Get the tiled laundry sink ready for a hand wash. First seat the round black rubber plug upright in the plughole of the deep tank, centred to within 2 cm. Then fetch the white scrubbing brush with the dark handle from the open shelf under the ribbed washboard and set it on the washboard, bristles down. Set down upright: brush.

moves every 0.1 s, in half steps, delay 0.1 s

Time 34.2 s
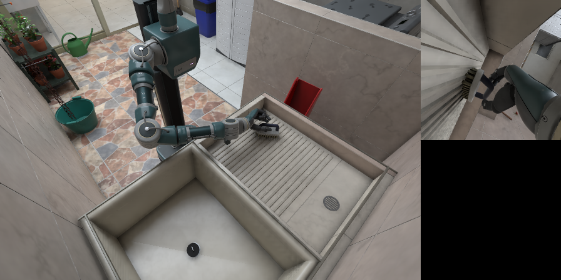C552 R562683412594533495504502600044t515517624i524576625m506576625r490540565l479539559e438653377

R494454498
R491432495e490454484
R489416494e490442481
R493408496e493440484
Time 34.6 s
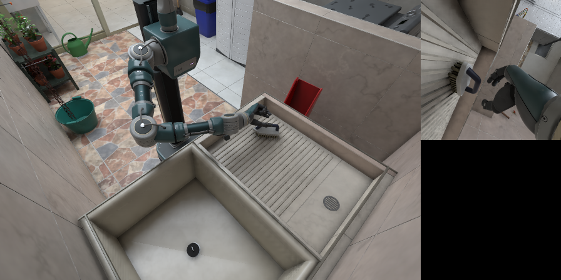C552 R561669411595532495504502600044t515517624i524576625m506576625r490540566l479539559e436644374

R496412499e499446489
R500422500e499450492
R500434500
R500452503
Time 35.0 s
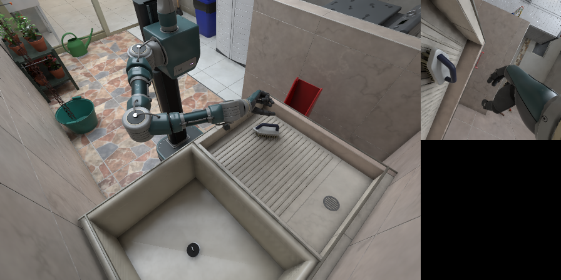C552 R560652410594533495504502600044t515517624i524576625m506576625r490540566l479539559e436632371

R500468503
R500484503
hold
hold
